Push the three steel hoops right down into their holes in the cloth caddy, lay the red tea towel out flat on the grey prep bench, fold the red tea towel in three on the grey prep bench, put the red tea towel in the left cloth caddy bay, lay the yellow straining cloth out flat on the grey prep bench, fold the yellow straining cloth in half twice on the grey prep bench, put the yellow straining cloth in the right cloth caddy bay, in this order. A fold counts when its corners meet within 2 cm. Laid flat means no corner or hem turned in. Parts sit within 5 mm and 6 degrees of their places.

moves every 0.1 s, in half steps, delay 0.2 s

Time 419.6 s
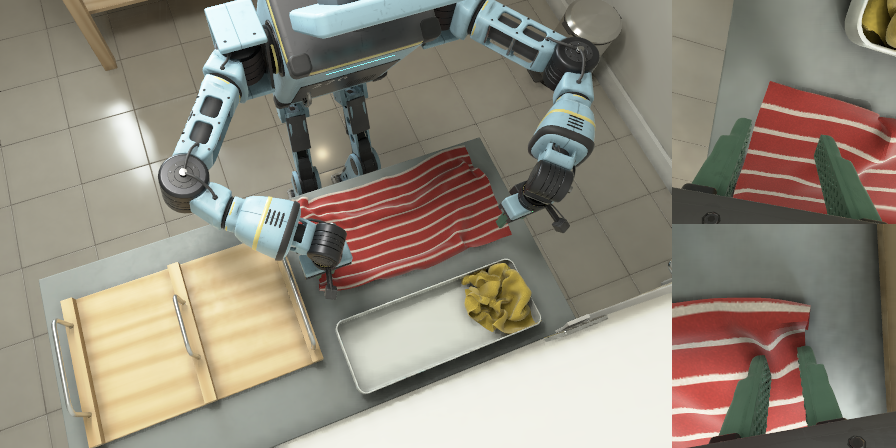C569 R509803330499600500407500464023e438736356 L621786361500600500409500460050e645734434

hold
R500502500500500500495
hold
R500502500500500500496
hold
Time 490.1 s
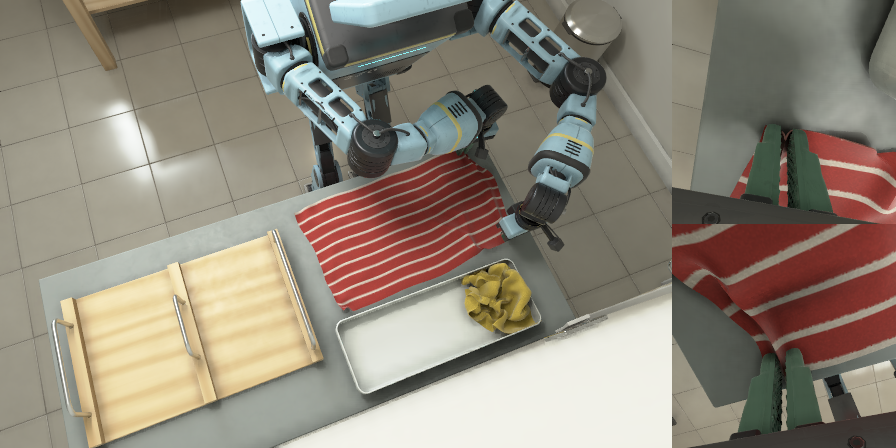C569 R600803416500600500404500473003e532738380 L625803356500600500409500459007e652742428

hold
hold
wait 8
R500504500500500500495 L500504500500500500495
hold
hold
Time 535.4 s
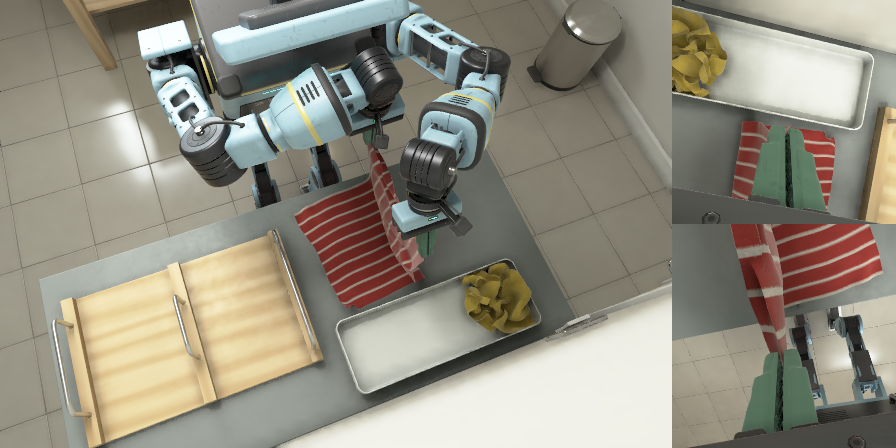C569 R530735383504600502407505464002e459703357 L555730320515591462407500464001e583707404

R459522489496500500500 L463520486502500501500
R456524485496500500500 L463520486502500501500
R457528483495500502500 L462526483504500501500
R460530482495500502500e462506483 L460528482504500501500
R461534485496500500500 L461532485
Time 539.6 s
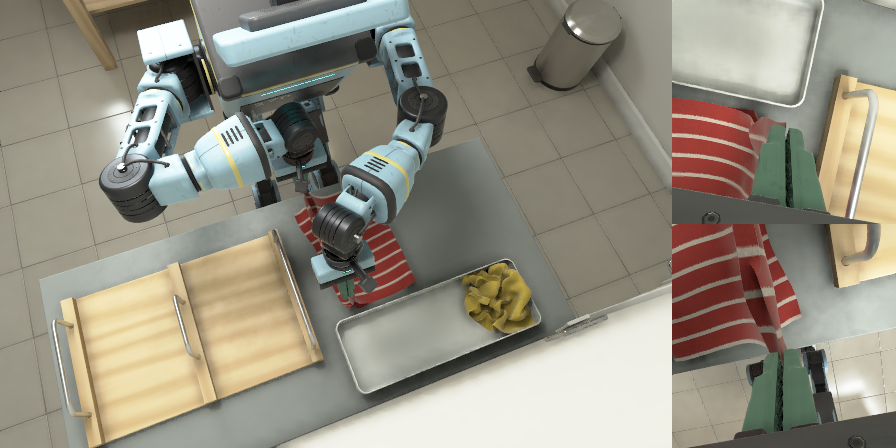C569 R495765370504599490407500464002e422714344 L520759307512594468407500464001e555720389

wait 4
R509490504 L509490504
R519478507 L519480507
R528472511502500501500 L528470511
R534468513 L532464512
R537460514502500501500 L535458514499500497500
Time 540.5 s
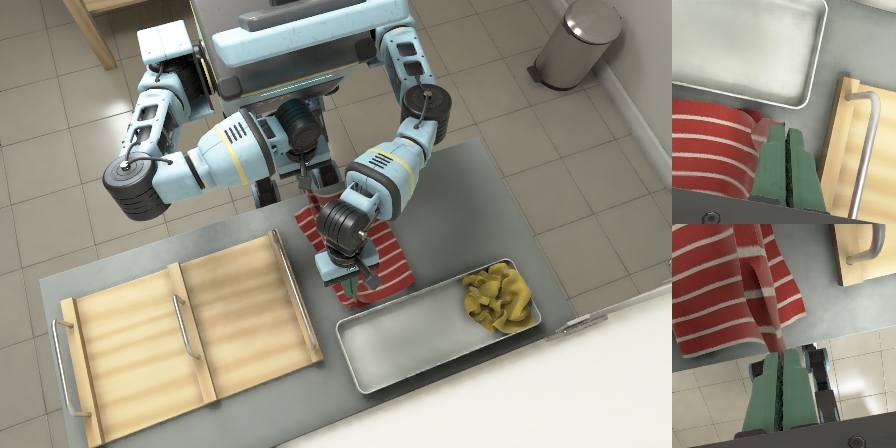C569 R496762371504599491407500464002e424713344 L522757308512594468407500464001e557719389

R541450516504500501500 L538454517
R547446518 L543452517498500499500
R550446519502500501500e551466524 L547452516498500499500
R549448519502500501500 L549452519498500499500
R547450518504500501500 L548452521498500499500
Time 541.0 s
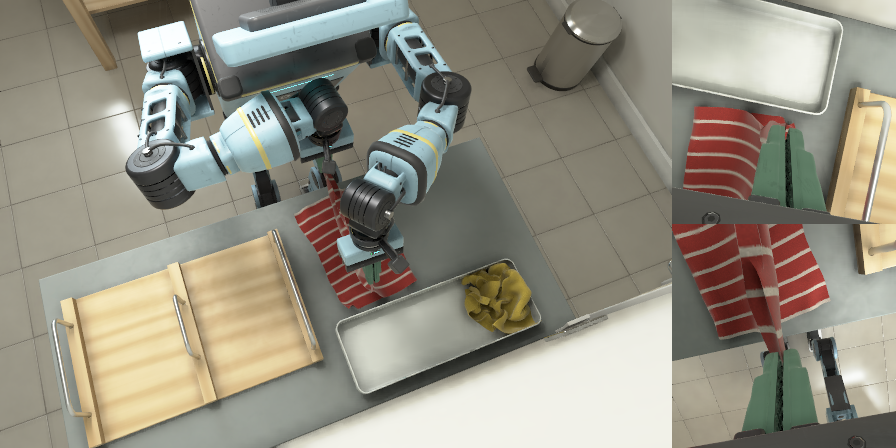C569 R507750375502600493407500464002e436707348 L532745312513593466407500464001e565713393

R549454519504500500500 L547456518496500499500
R552460520505500498500 L549458517496500499500e533478526
R552466520506500496500 L549460517496500499500
R551470518506500496500 L547464518496500499500
R548470514506500496500 L547470518496500499500
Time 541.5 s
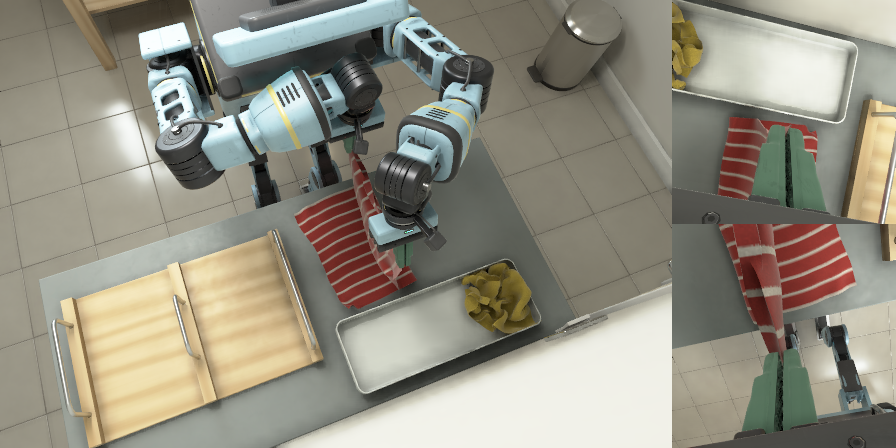C569 R522736381502600498407501464002e450700355 L547732317514592463407500464001e575707399

R546472515505500498500e535486526 L547474516496498499500
R541476516504500495500 L542478514
R537480516503500493500 L533480515498500499500
R528486511503500493500 L527486513
R521490506502500494500 L525488507
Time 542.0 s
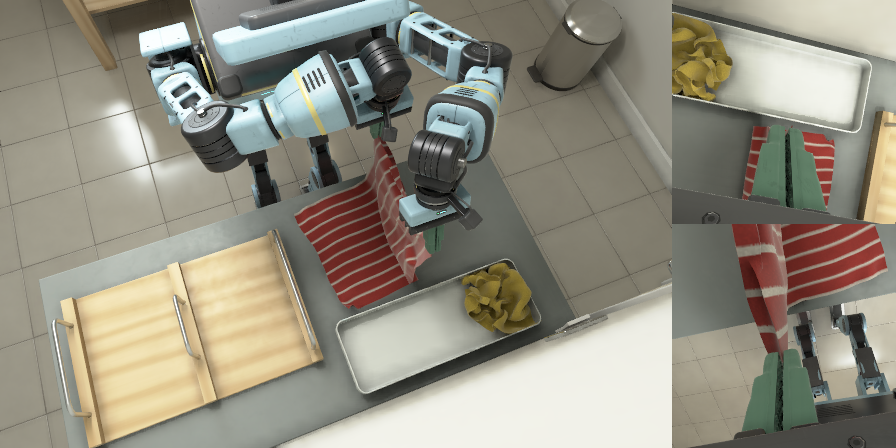C569 R534729385505600502407506464002e460697362 L558724321515591461407500464001e583704405

R516492504501500496500 L519492505
R512494507 L514494503
L507496503
hold
hold
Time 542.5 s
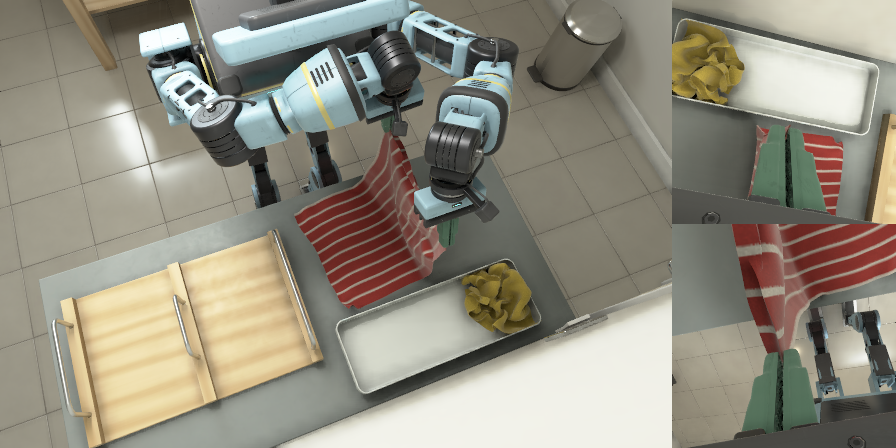C569 R540727387510599504407510465002e464696364 L564722323515591460407500464001e587704408

hold
hold
hold
hold
hold
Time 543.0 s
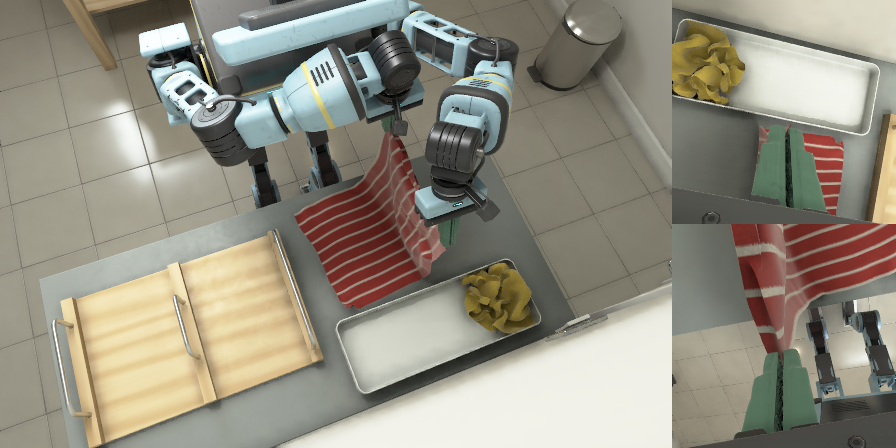C569 R540727387510599504407510465002e464696364 L564722324515591460407500464001e587704408

hold
hold
hold
hold
hold
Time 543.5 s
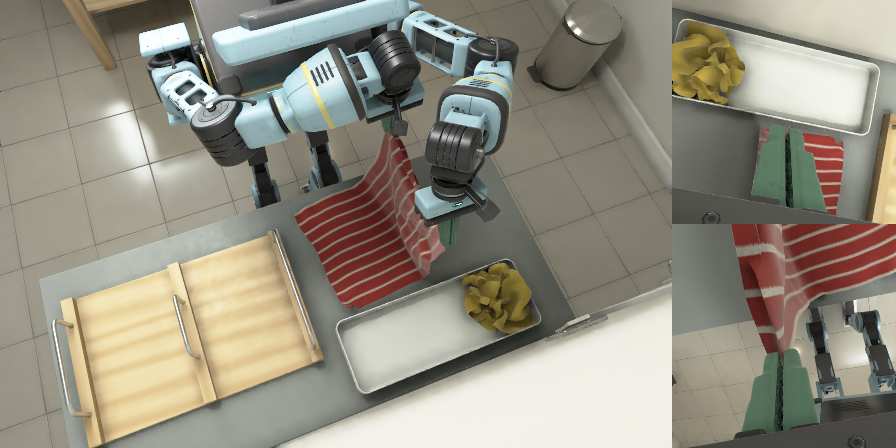C569 R540727387510599504407510465002e464696364 L564722324515591460407500464001e587704408

hold
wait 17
R498498499 L502498501
R496496500 L503494503
R491494501499500502500 L502492505
R489492502 L502492507
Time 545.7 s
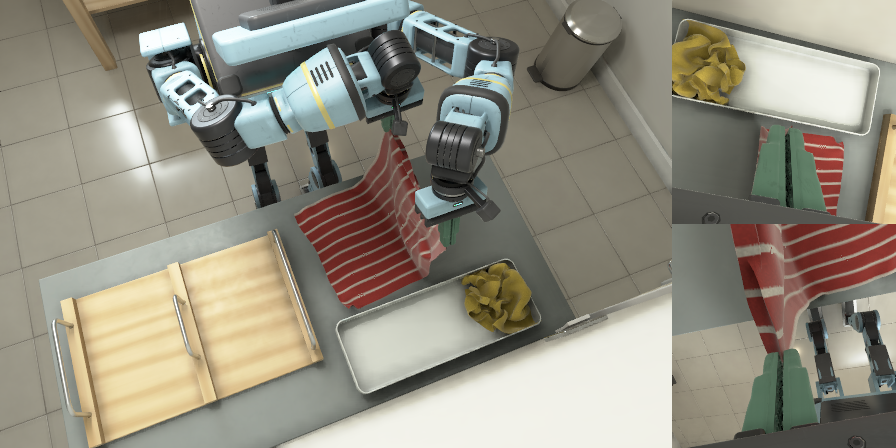C569 R539726387510599504407510465002e464696364 L565721324515591460407500464001e587704408

R487488501499500502500 L503490508
R485488501499500502500 L503488508
R481490499499500504500 L502490507
R479494498e492504493 L497492503
R476498495499500502500 L490496498
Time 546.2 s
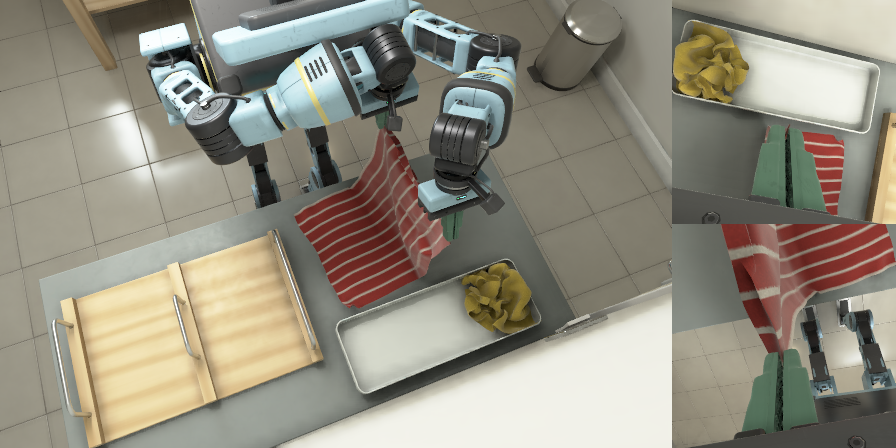C569 R536724387508600503407508464002e462695364 L565719326515591460407500464001e588703409

R474504490 L481502493
R470508489 L473508487e482494491
R467516485 L468518483
R463528484499500502500 L463526484502500501500
R460540480497500501500 L460536482
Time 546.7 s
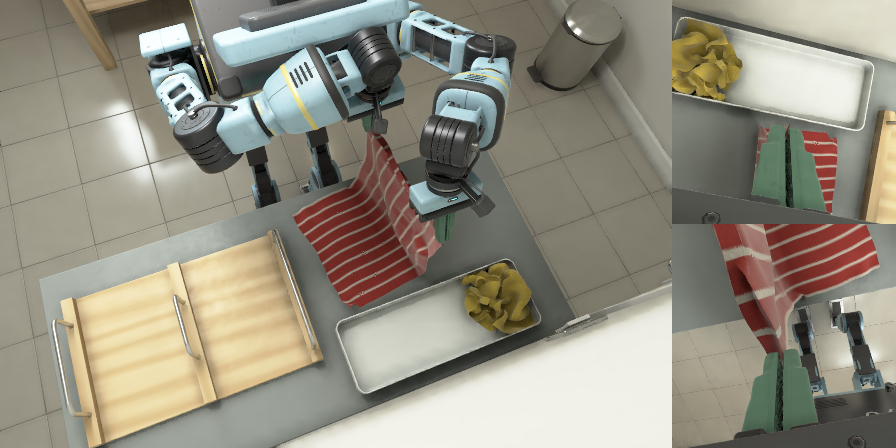C569 R529725385507600502407507464002e457696361 L561719324515591461407500464001e585702408

R457546477497500501500 L454544480502500501500
R455546476497500503500 L452548479
R455546476495500502500e454518474 L450546479504500501500
R454546480496500500500 L454546480
R454544480497500501500 L458548482502500501500
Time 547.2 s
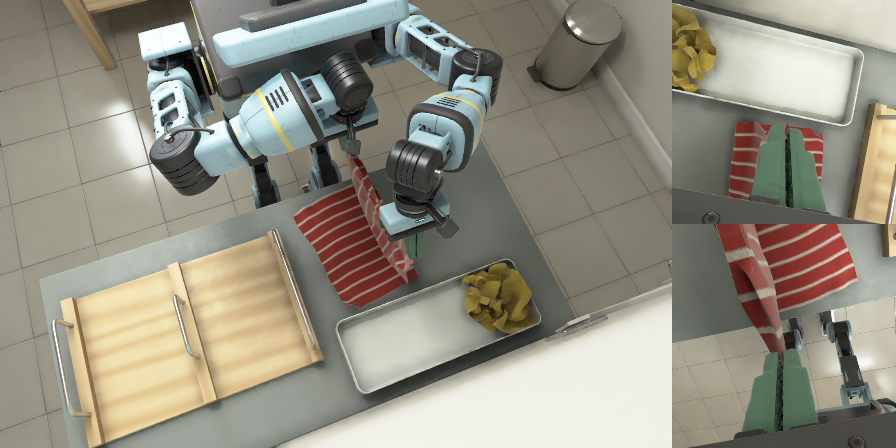C569 R517736379505600499407505464002e447702353 L549730319515591462407500464001e579706402

R457546479497500501500 L460552480502502501500
R459544478496500500500 L461548479502502501500
R461544479496500500500 L461546479504500501500
R460544480497500503500 L459546480
R460544482497500503500 L457544477502500501500
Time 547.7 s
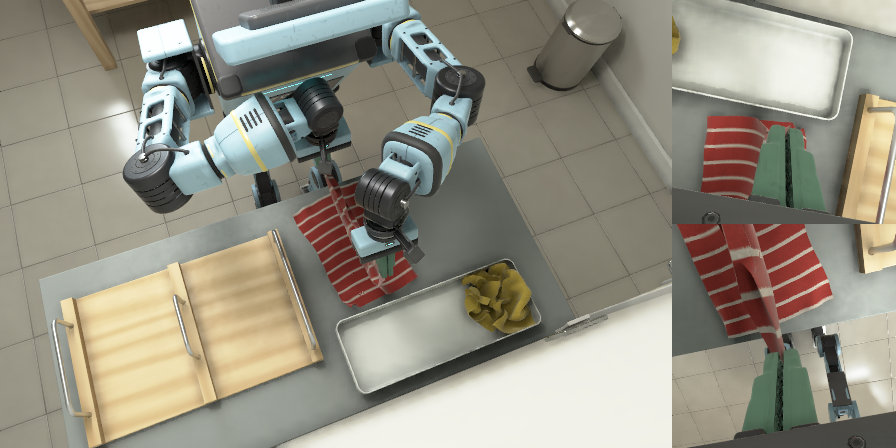C569 R505748373505600495407503464002e434709346 L537743313514593465406500465001e572712396

R458542482496500500500e453518493 L461542479502500501500
R458542482496500500500 L462540481502500501500e461514485
R464536482 L465534484502500501500
R474530484497500501500 L470524489
R480524486 L478524490
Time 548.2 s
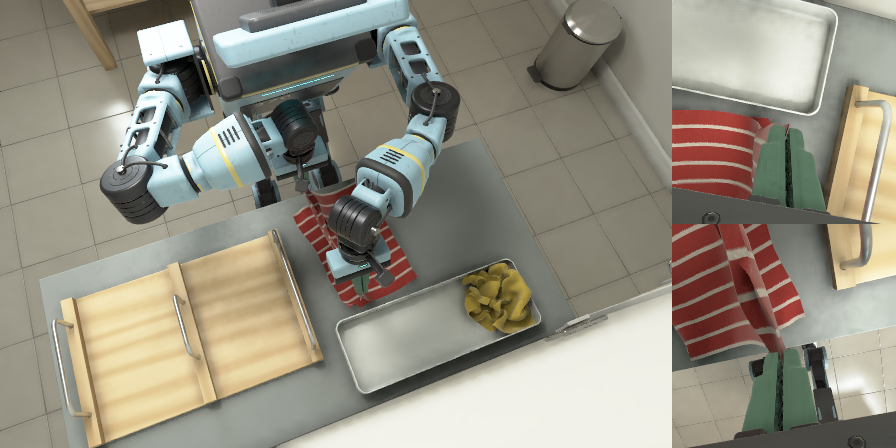C569 R494760368504600492407501464002e422715344 L526755308513594467407500464001e561718390

R484516492 L484518492
R491508496 L491510496502500501500
hold
hold
hold
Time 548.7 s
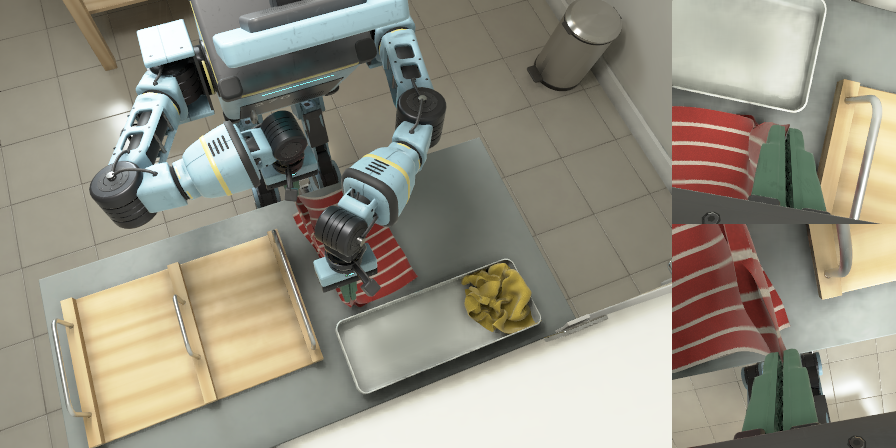C569 R490765366504600491407500464002e417719343 L522760306513594468407500464001e555720388

hold
hold
hold
L500500500
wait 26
Re507522494
Re512542490 Le500498500
R501502498e515550489
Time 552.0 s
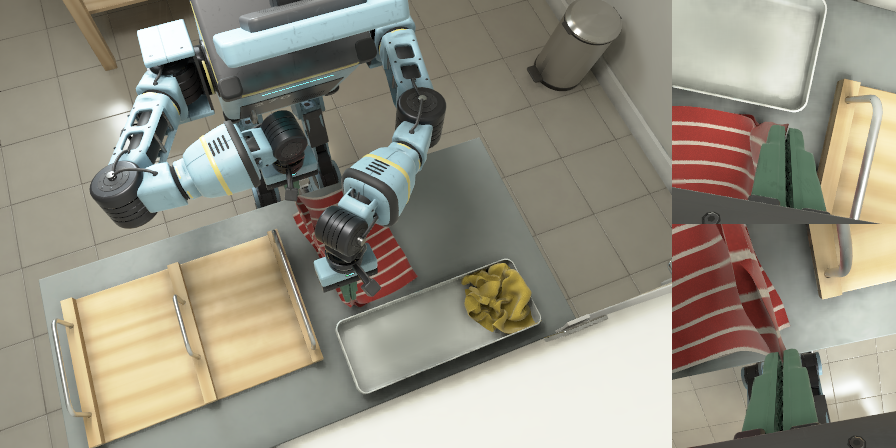C569 R490765366504600491407500464002e417719343 L522760306512594468407500464001e554720388

R501502498e516548491
R502500501e517538494 L504500501
R510486506e517498500 L511482504498500499500
R520480510e518466505 L522476510498500499500
R529468513503500499500e521446508 L529460513
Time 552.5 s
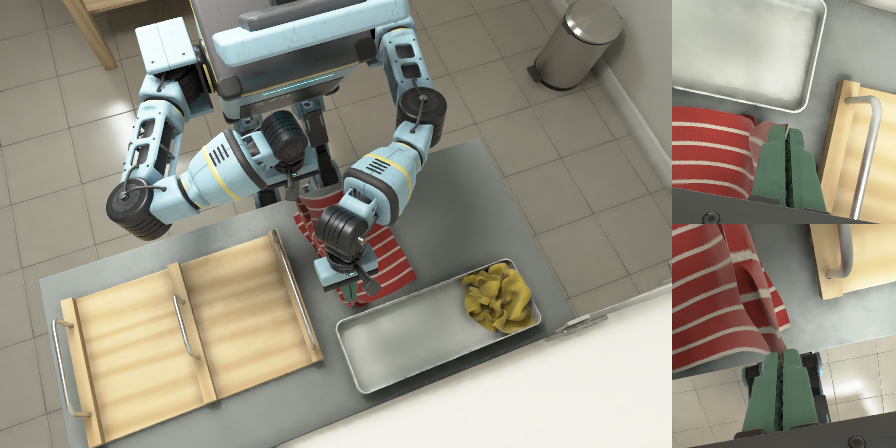C569 R490765366504600491407500464002e420730340 L522759306512594468407500464001e555720388

R532464517504500500500 L535458516496500499500
R536454518506500500500e534456511 L540446520494500498500
R541444520507500498500 L545432522494500498500
R546442524507500498500 L550434526494500498500
R551440524506500500500 L553436525494500498500
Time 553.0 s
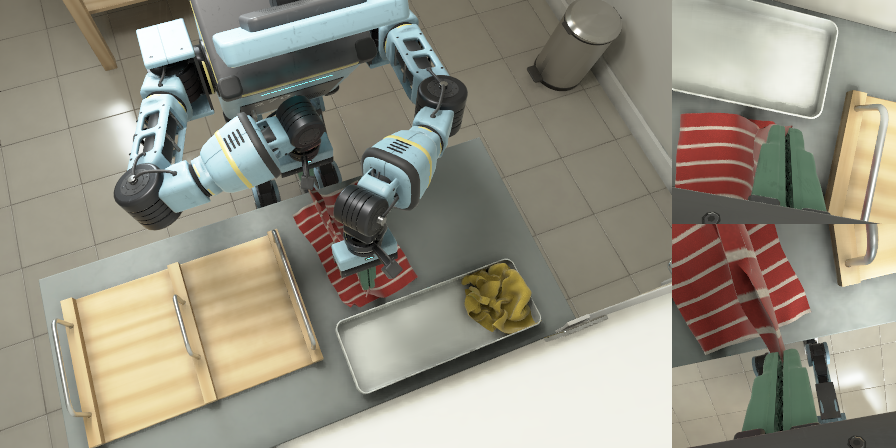C569 R499754370504600494407501464002e427719342 L531746310514592464407500464001e564715392

R552438522506500500500 L553434525494500498500e538466530
R552442522505500498500 L549436523496500499500
R547446522503500497500 L547442522496500499500
R545452524 L545450524496500499500
R545460524503500499500 L545456524
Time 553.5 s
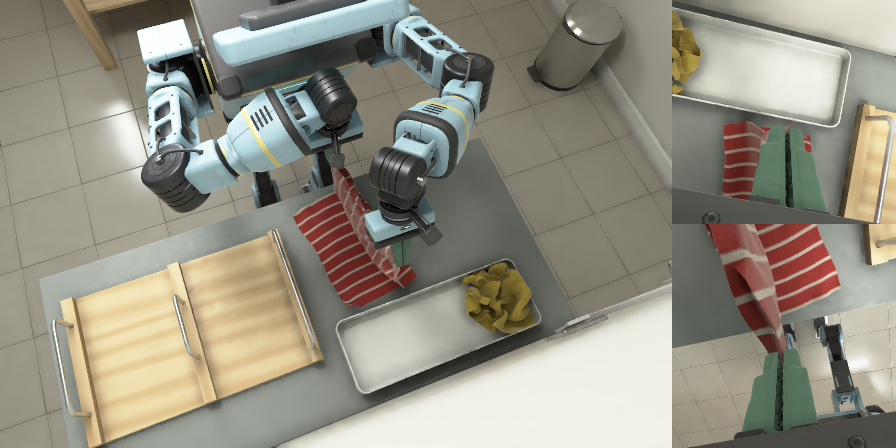C569 R513738376504600500407504464002e442710347 L545729317515590460407500464001e575706400

R545462524 L545458522498500499500
R545462524501500498500e541470533 L547458522496500499500
R543460523501500498500 L547458522e523480528
R534462517501500498500 L538460517
R523468513501500496500 L526468510498498499500
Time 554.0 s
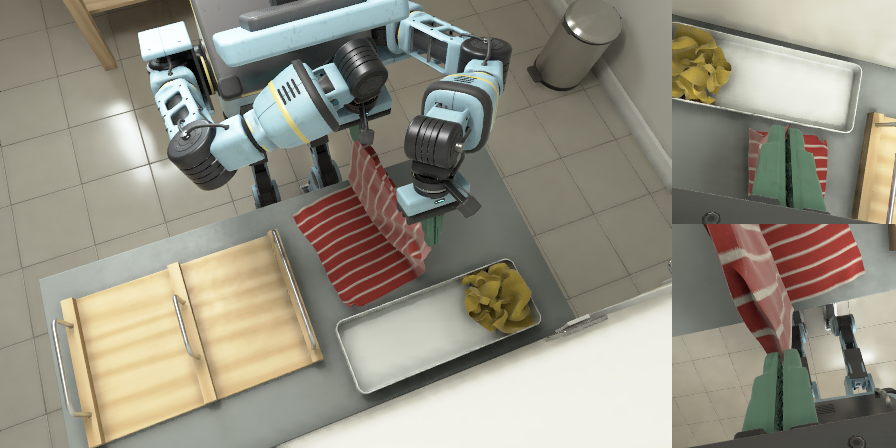C569 R525727382505600502407505464002e454702355 L558717323516589457406500465001e583702407

R505478504 L506482500
R489488496e499504497 L490488494
R476496491 L474498490
R468504488499500502500e469498486 L466504487
R462508483e456484487 L459508484
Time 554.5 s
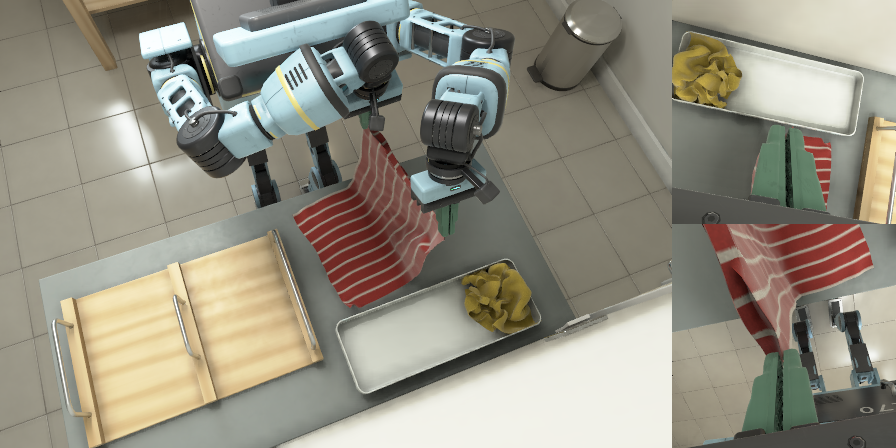C569 R527720384507600502407507464002e458699360 L561711324516589457407500464001e583699409

R459514480499500502500e447484486 L458514482502500501500
R455520476499500502500e446490485 L457522477504500501500
R456524475499500502500 L456524475504500501500
R459526478499500504500e451500488 L457526477504500501500
R463526479e451492494 L458524482
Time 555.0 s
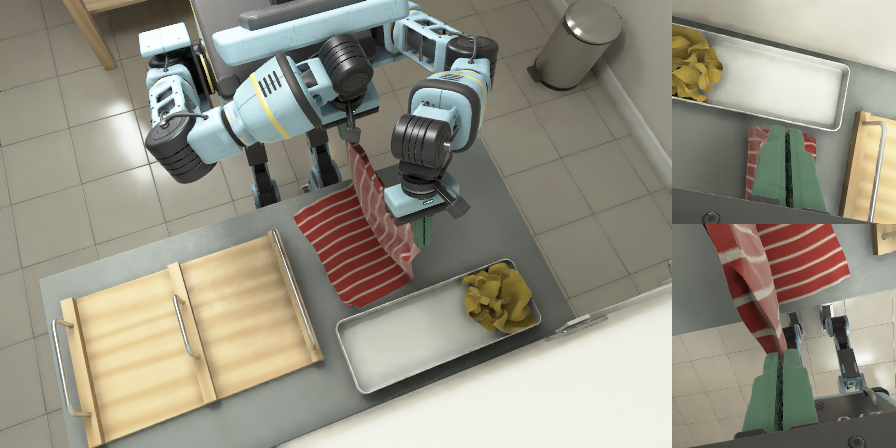C569 R516724379506600501407506464002e447696356 L549714319516589458407500464001e575699404

R466524483497500501500 L463524486502500501500
R472520485497500501500 L468520488504500501500
R477518487 L476518489
R485514490 L482514491
R493508497
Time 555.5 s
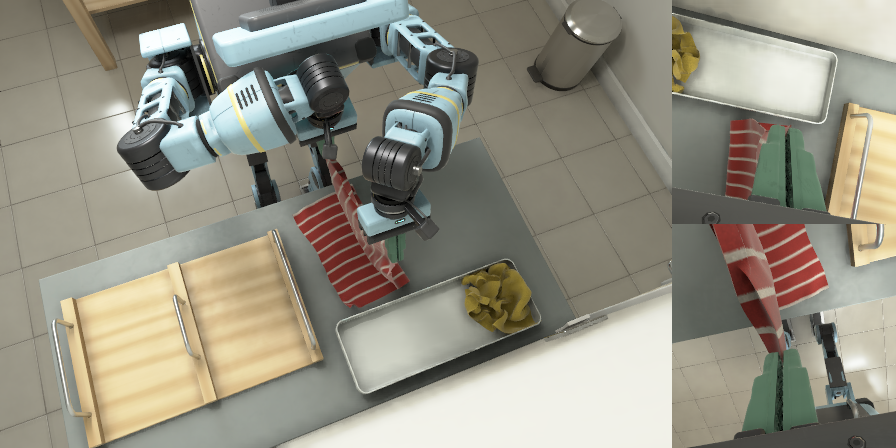C569 R507730374504600499407503464002e435697352 L539721315515591461407500464001e566702399

hold
hold
L500500500
hold
hold
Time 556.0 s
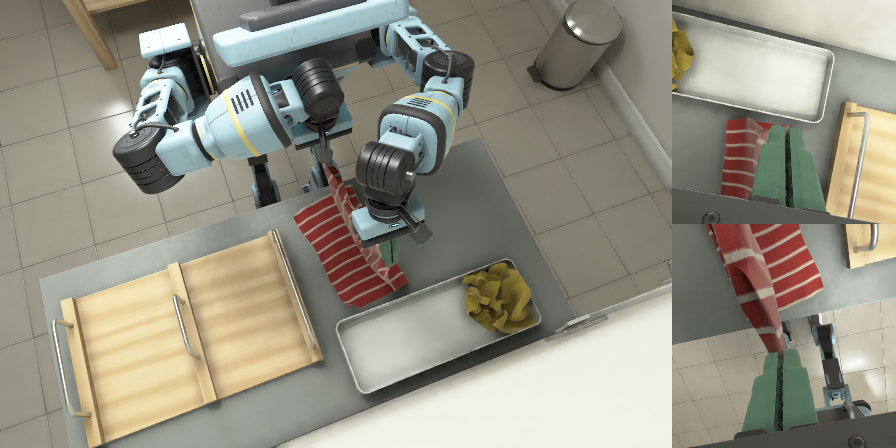C569 R506732373504600499407503464002e433699351 L538722314515591461407500464001e564702398

hold
R500500500
hold
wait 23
R494508498 L495510496
R489518496 L490518494502500501500
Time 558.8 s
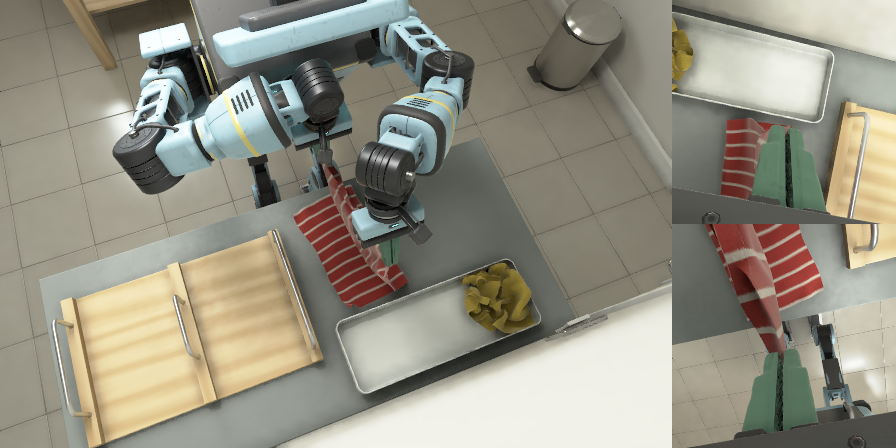C569 R505732373504600499407503464002e433699351 L538722314515591461407500464001e564702398

R484526492499500502500 L486526492
R481530488497500501500 L481528493504500501500
R477532487497500501500e473510492 L480536490504500501500e485510490
R473536485497500503500 L477542487506500502500
R472542485495500502500 L474546484506500502500
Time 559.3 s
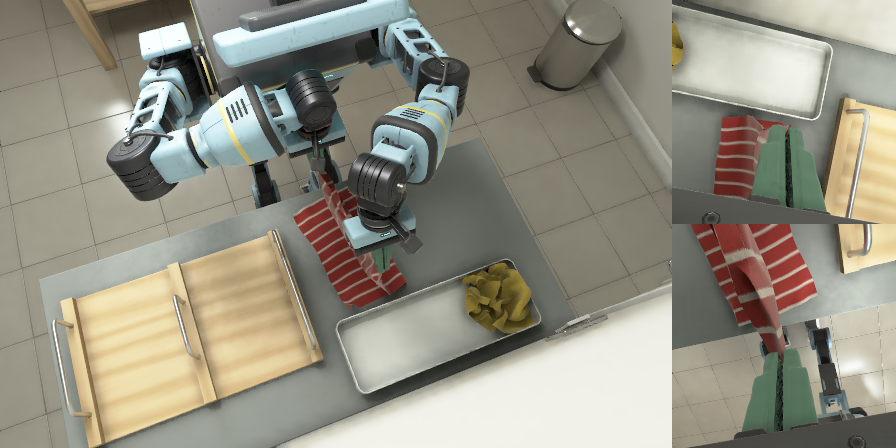C569 R502738371503600498407502464002e430702349 L534728312514592463407500464001e562705396

R470546484 L474548484506500502500
R470544484 L473544485
R472544485 L472542485
R475544486 L472544485
R477546487 L471548487
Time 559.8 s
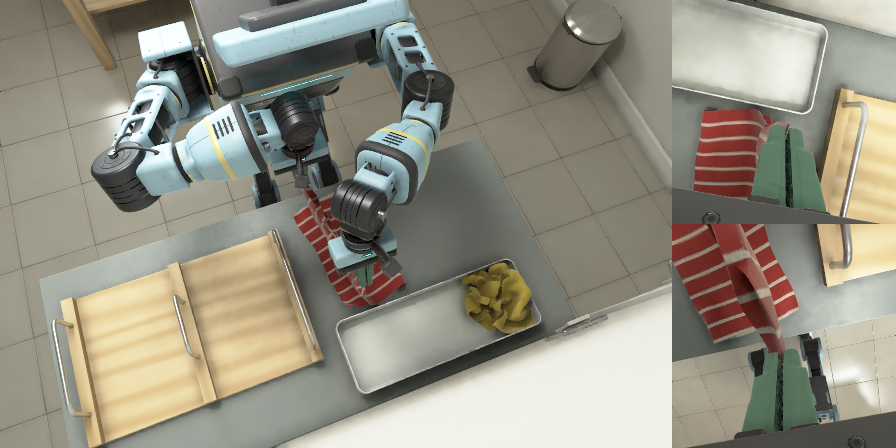C569 R494750367502600496407500464002e421707346 L527740308513593467407500464001e556710392

R476544489e472520496 L475546488
R476542489 L476542489
R478538491 L478538490
R479536492 L480534490
R485528494 L486526492
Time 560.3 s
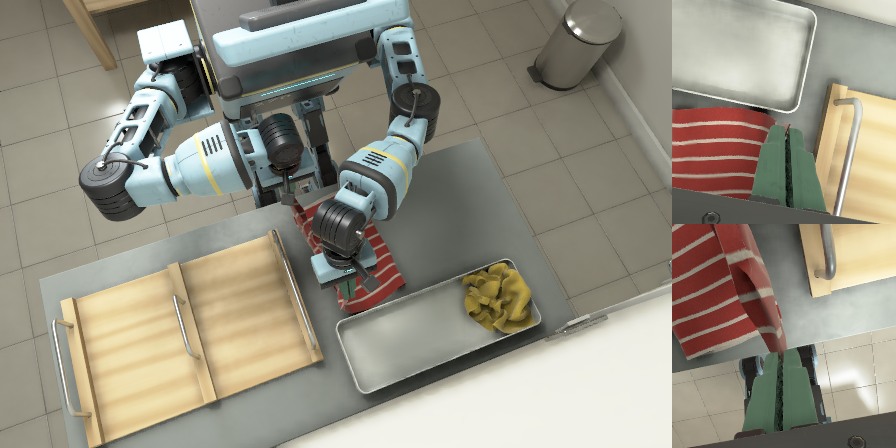C569 R487762363502600496407500464002e413714344 L520753305513593467407500464001e551717389

R491522496 L491520496
R502510501 L499510502
R510504506 L509504505e516494504
R519498507 L521498508
R524496509 L528496511
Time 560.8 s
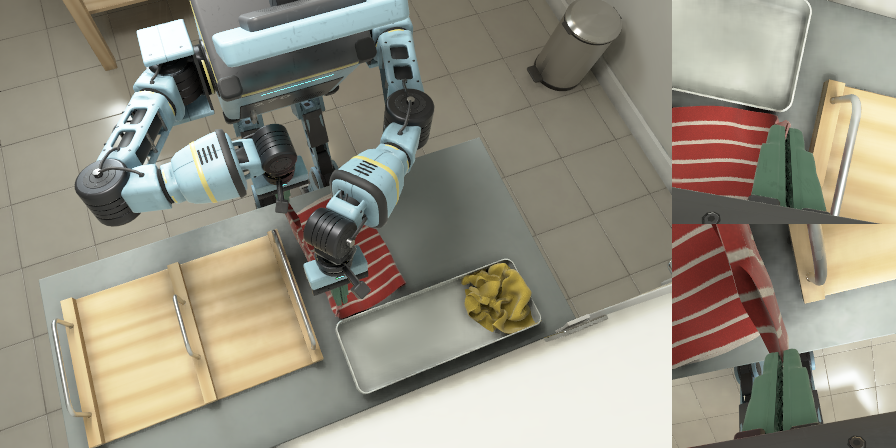C569 R485767363502600496407500464002e410719344 L517758304513593466407500464001e549721388

R533496515 L537498516
R540504520e545486500 L543504521
R543512521 L549512523
R543518521 L548520525
R537524521 L543524523
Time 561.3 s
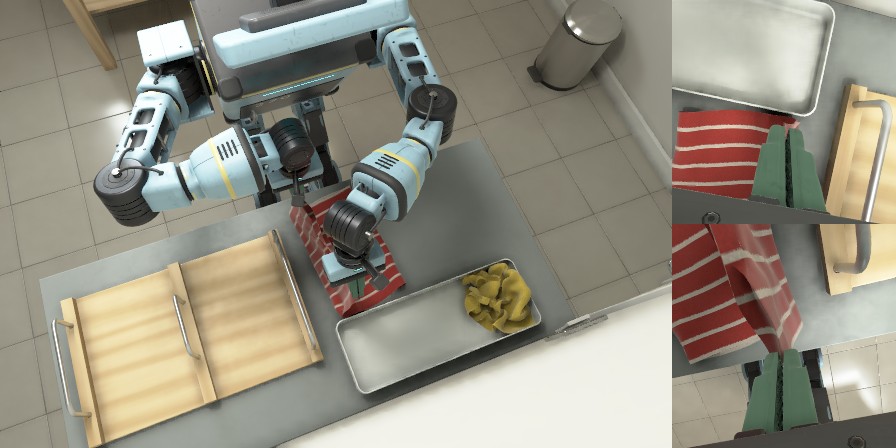C569 R493768367502600496407500464002e419717343 L527758308513593466407500464001e560719390

R530522518 L534522517
R521520512 L523520513
R515516510 L516516508
R512512509 L513512505
R510508506 L509510504
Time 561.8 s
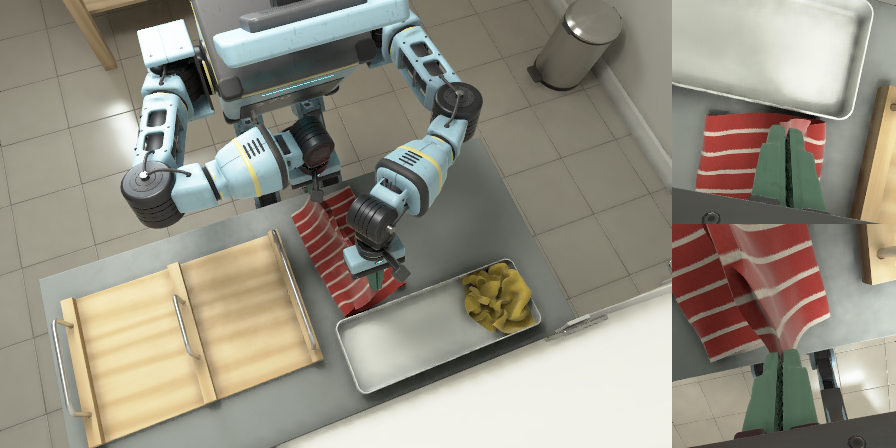C569 R502773371502600496407500464002e430718343 L536764313513593466407500464001e573722393

R507504505 L506504502
hold
L500500500
hold
hold
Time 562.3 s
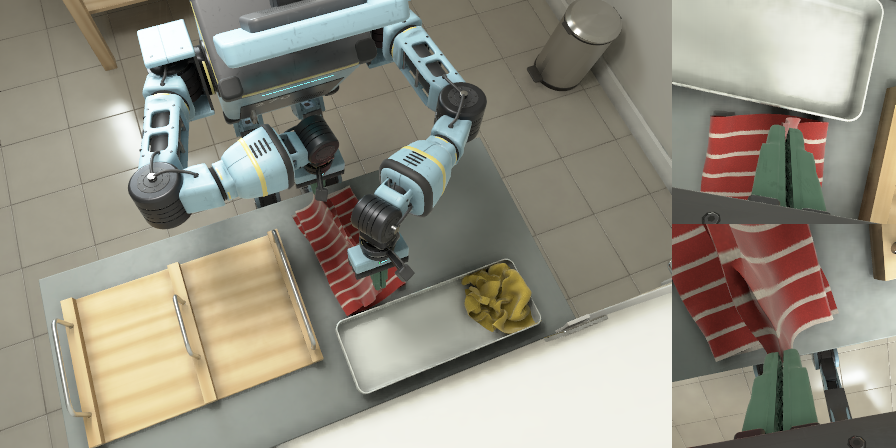C569 R504775372502600496407500464002e433719343 L538766314513593467407500464001e576723394

hold
hold
hold
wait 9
Le500520496
Le500534494
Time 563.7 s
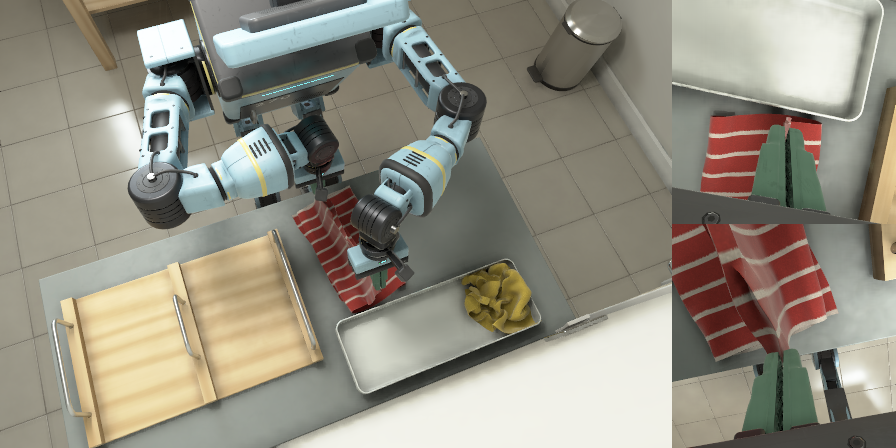C569 R504775372502600496407500464002e433719343 L538766314513593467407500464001e576723394

Le498536493
R498502499 L500502500e497536492
R491496496 L491494496
R483492494 L480492490
R475488488 L470486484
